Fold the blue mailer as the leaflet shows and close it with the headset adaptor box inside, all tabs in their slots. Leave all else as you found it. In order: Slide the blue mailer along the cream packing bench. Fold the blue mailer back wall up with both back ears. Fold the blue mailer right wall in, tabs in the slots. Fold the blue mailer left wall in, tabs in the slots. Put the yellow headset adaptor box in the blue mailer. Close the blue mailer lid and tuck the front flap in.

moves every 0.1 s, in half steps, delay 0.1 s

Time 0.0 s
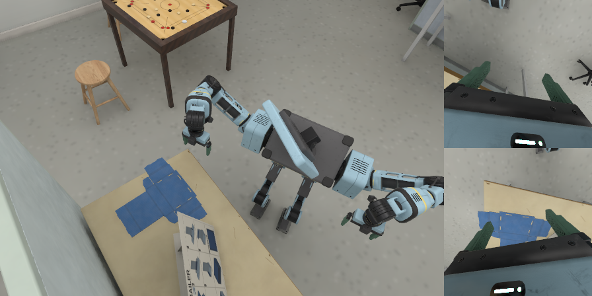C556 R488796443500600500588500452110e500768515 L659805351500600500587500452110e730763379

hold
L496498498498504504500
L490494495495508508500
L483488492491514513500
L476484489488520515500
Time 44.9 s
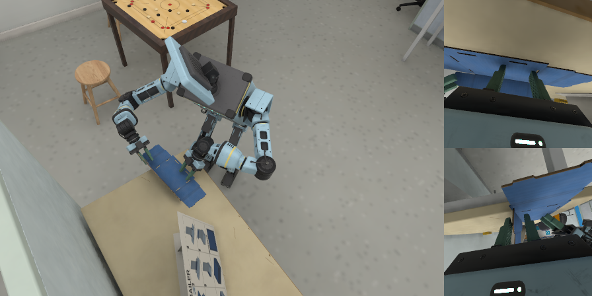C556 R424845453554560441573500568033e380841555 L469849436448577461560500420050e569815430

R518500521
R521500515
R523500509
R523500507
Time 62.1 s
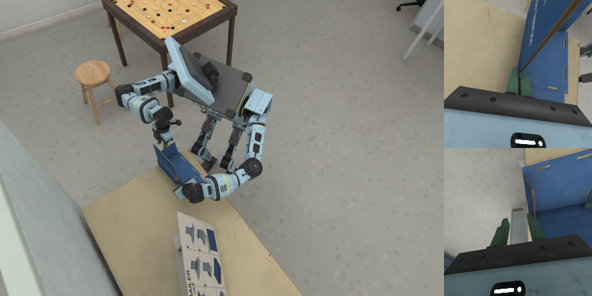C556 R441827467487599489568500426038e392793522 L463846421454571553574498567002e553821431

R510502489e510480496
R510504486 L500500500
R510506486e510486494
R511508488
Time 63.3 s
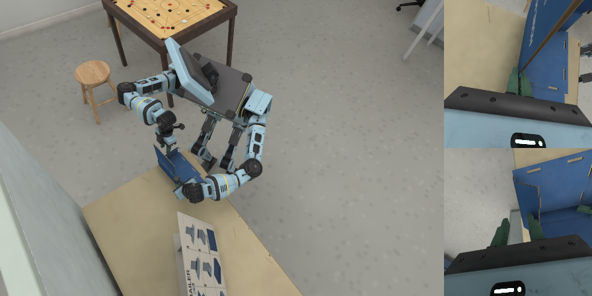C556 R446829462487599489568500426037e396787519 L463846421454571553574498567002e553822431

R511514491
R507516493
R506518494
R504518495
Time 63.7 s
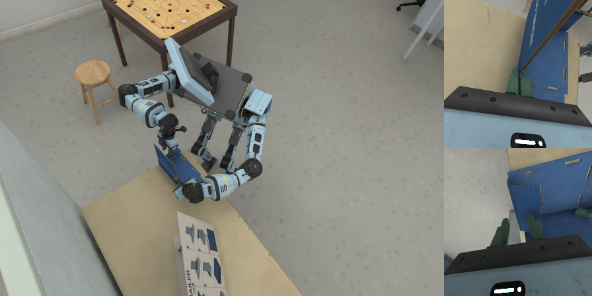C556 R448832460487599489568500426037e397789517 L463846421454571553574498567002e553822431

R505518497
R503518498
R503518498500500500503
R502518499500500500503
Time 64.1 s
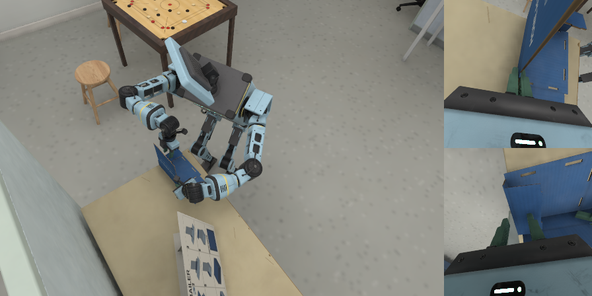C556 R449836459487599488568500426038e398791516 L463846421454571553574498567002e553822431

R500520500500500500496
R500520500
R500520500
R500520500
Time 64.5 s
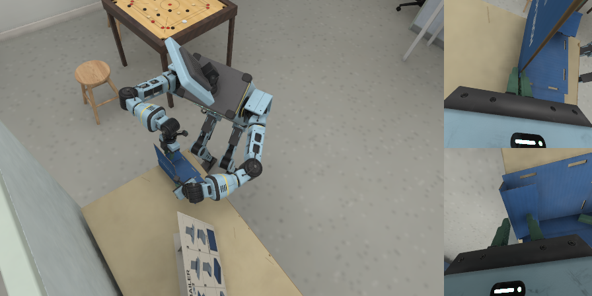C556 R449839459487598488567500426035e397793516 L463846421454571553574498567002e553822431

R500520500
R500514500
R498508501501500502503
hold
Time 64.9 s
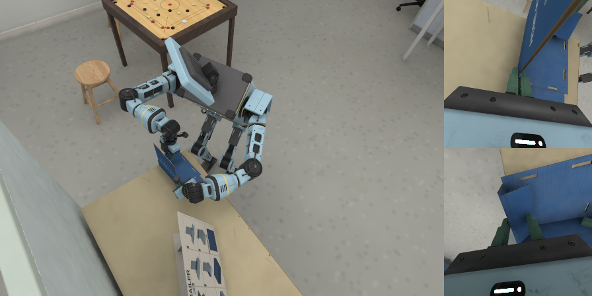C556 R449842459488599488567500426035e397794516 L463846421454571553574498567002e553822431

hold
R500502500500500500495
hold
hold
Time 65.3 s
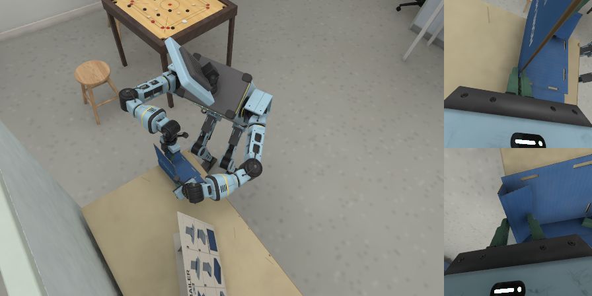C556 R449843459487598488568500426035e397794515 L463846421454571553574498567002e553822431

hold
R498506504502500499495
R496510505502500499490
R497514502
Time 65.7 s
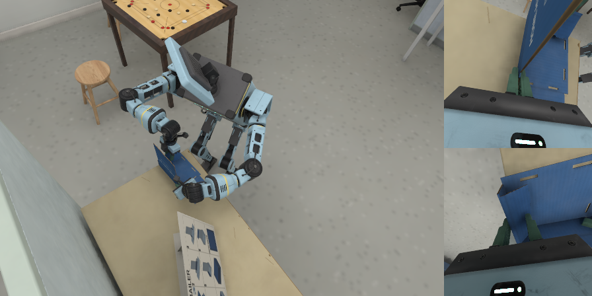C556 R449843459487598488567500426030e397795516 L463846421454571553574498567002e553822431

R497516502501498502492
R495514503501498502494
R495514503500500500491
R494516506
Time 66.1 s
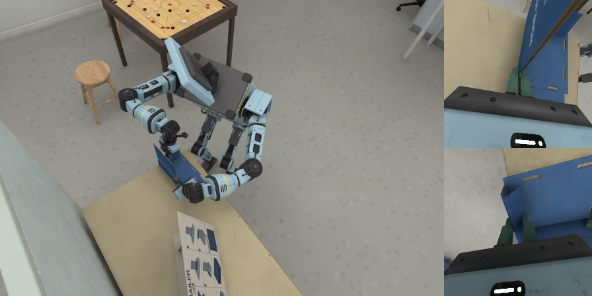C556 R448844460487598488568500426020e396795516 L463846421454571553574498567002e553822431

R493516507503500501490
R493516507
R491516508504498502491e497498502
R493516507504498502491
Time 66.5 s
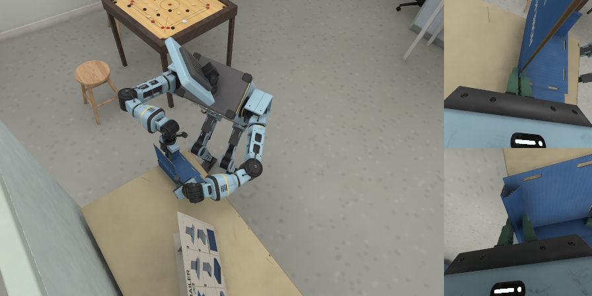C556 R448844460488598487567498426019e395796517 L463846421454571553574498567002e553822431

R493516507
hold
hold
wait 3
R495510503507500503514
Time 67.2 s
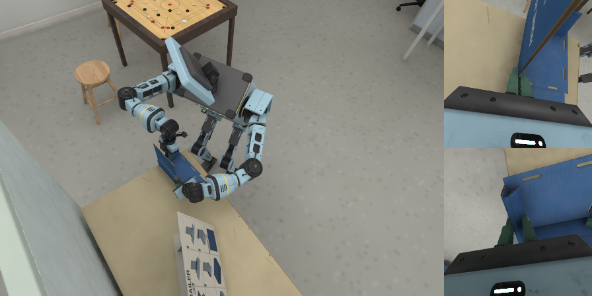C556 R448844461488598486568498426019e395795518 L463846421454571553574498567002e553821431

R498504501507500503503
R500506500
R502508499501498502495
R502512499
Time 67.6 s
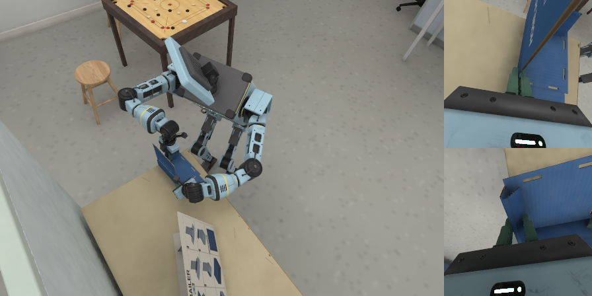C556 R448845461488599488568500426024e396795517 L463846421454571553574498567002e553821431

R501516497
R501516497
R499514498
R500510500
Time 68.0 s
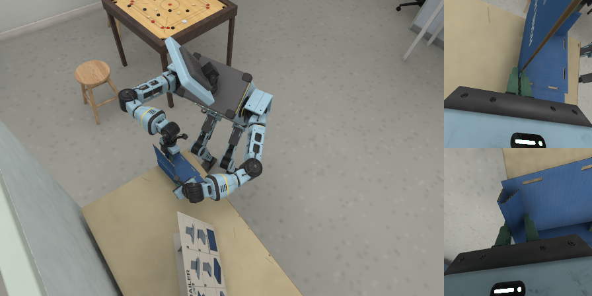C556 R448848460488598488568500427026e396796516 L463846421454571553574498567002e553821431

R498508501501500502503
hold
R500504500500500500497
hold
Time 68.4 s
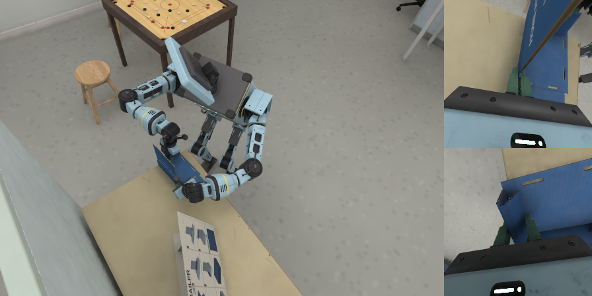C556 R448849460487598488568500427029e396797516 L463846421454571553574498567002e553821431

R498500501
R498500501501500502497
hold
R498500501501500502490
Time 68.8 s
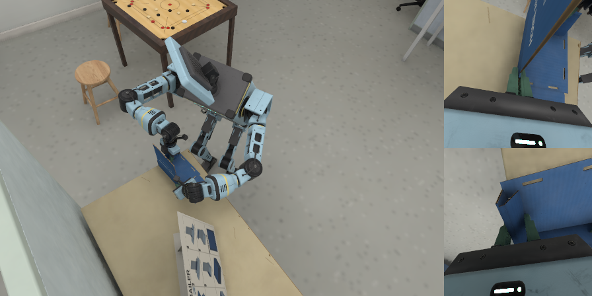C556 R448849460487598488568500427026e396797516 L463846421454571553574498567002e553821431

R498500501503500501493
hold
R498502501501500502491
hold
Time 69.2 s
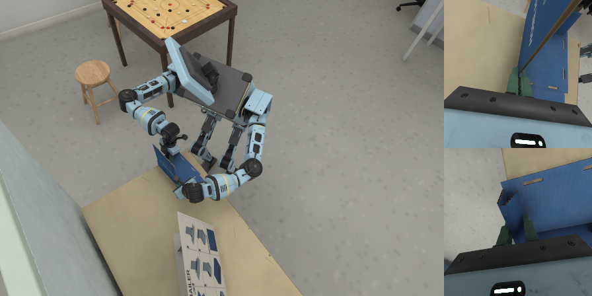C556 R448849460488599488568500426022e396797516 L463846421454571553574498567002e553821431

R498502501501500502490
R497502502
R498502504501500502491
R498502504501500502491
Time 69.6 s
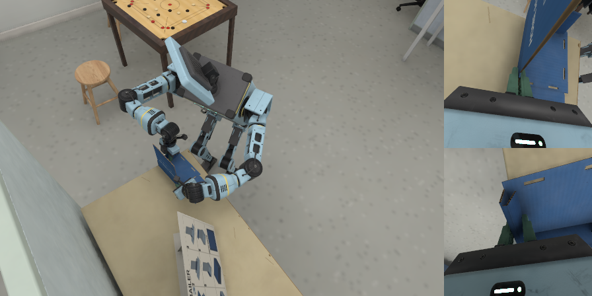C556 R448849460488599488568499426017e395797517 L463846421454571553574498567002e553821431

R497502502501500502492
R497502502501500502493
R498502504501500502494
R499502503501500502495
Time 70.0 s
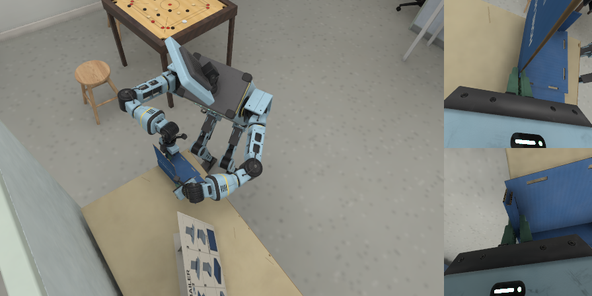C556 R447848461488598488568499426009e395797517 L463846421454571553574498567002e553821431

hold
hold
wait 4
R500502500500498500507
R498502501
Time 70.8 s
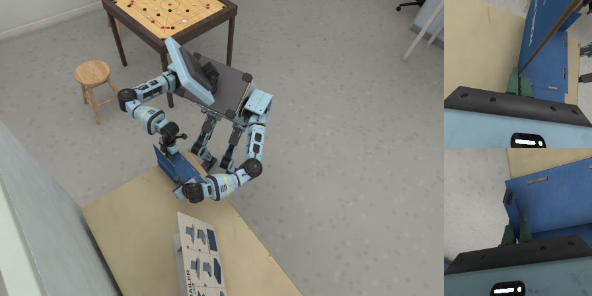C556 R447849461487598488567500426009e395797517 L463846421454571553574498567002e553821431

hold
hold
R500504500
R499506498500500500507
R499508498
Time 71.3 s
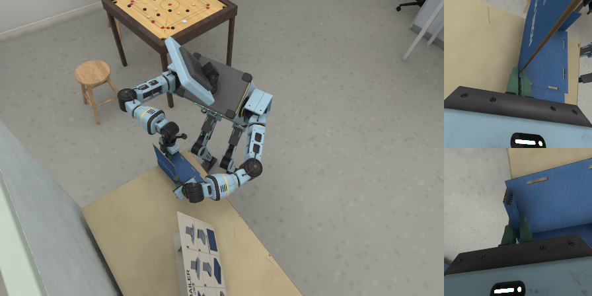C556 R447849461487598488568500427009e395797517 L463846421454571553574498567002e553821431

hold
R500508500
hold
R500508500
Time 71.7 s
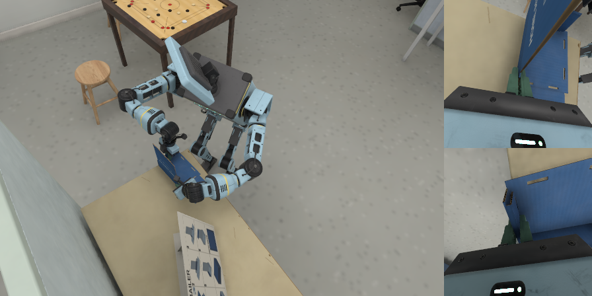C556 R447849461487598488568500426009e395797517 L463846421454571553574498567002e553821431

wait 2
R500508500501500502490 L505498497499500503514
L510498494498500504500
L525496479
R500508500500500500500 L536496470499500503507
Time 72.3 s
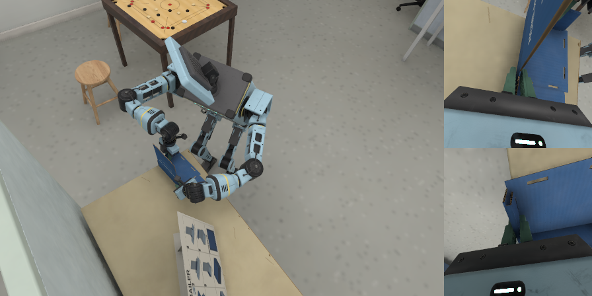C556 R447849461487598488568500427009e395797517 L464846420453571552574499568016e555822431

L541494464
L542496466500500500512
L541500474
L538502485500500500504
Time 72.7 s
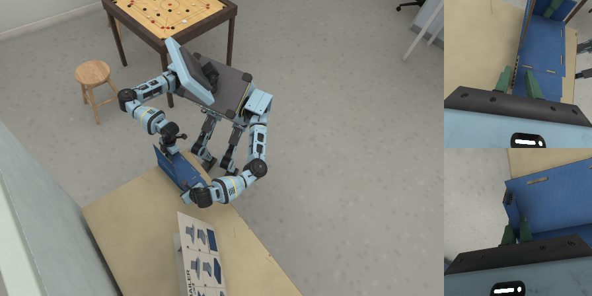C556 R447849461487598488568500427009e395797517 L472845414452571552574501568035e559821430

L534502502
L527502513
L520502520
L515500524
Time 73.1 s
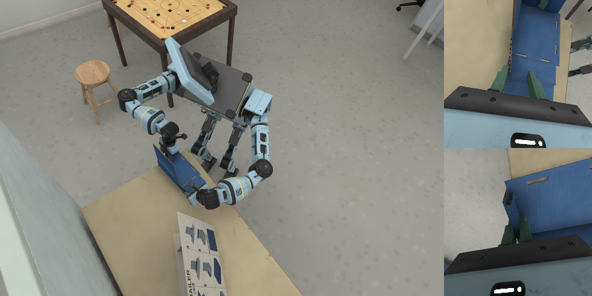C556 R447849461487598488568500427009e395797517 L480845413452571552574501568040e566822430

L509498525
L504498526
L502500525
L499502524
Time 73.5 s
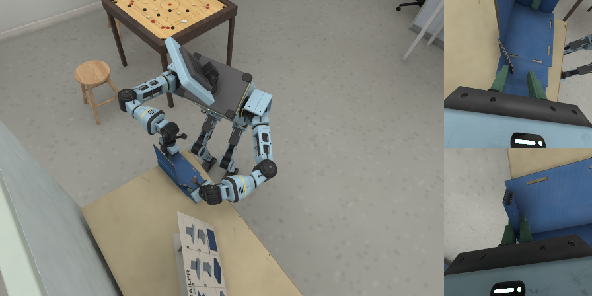C556 R447849461487598488568500427009e395797517 L482845419452571552574501568039e572823431

L497502525
L496502527
L491502527
L488500526
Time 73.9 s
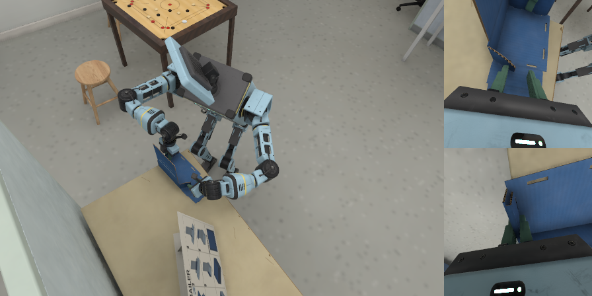C556 R447849461487598488568500427009e395797517 L481845424452571552574501568039e574825431

L486500526
L484500524
L484500520
L481500515
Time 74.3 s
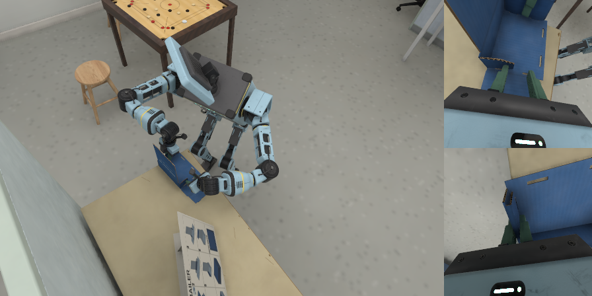C556 R447849461487598488568500427009e395797517 L479845430452571552574501568040e574825431

L478500509
L478500507
L479500504
L479500501
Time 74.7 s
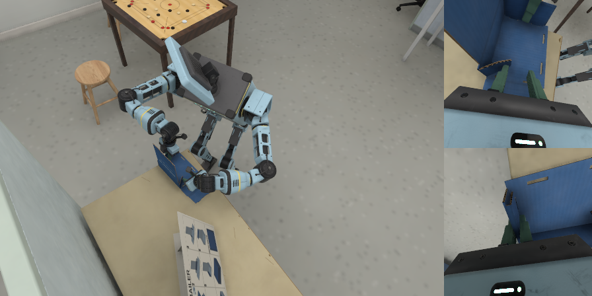C556 R447849461487598488568500427009e395797517 L475845432452571552574500568039e570825431

L483500499
L487502499
hold
hold
